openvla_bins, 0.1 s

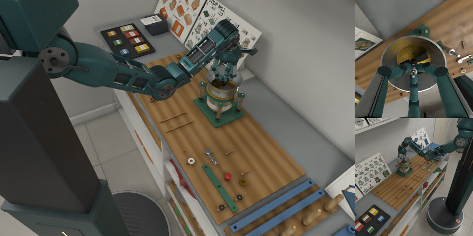R 191 -168 1022, 0 65 76, -53 65 -55, 13, tips 0 -15 152, 12 7 152, -13 7 152. Base. Camera 864, 0 -65 -76

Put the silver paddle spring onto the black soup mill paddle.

128 128 128 128 128 128 0 128 128 128 129 128 128 127 128 128 128 128 128
